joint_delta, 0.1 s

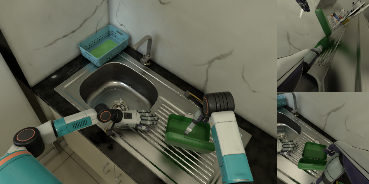R joints 37 123 -17 101 -67 83 -133, 357 -514 277, -16 32 -94, 67 -66 -34, 93, tips 15 -10 122, 21 103 119, 4 105 123, -12 106 119, -28 101 99. L joints 79 -8 -85 61 102 -34 -39, 501 -341 -15, 1 -38 -93, 1 93 -38, 27, tips 55 -104 74, 27 -140 92, 4 -151 96, -17 -141 93, -40 -121 80. Torso joints 292. Camera -25 -221 1025, 58 -11 -81, -9 -99 6

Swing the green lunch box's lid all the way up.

R501500497499499500500500t500500500i500500500m500500500r500500500l500500500 L516554494567506498520499t500500500i500501501m500500500r500500500l500500500
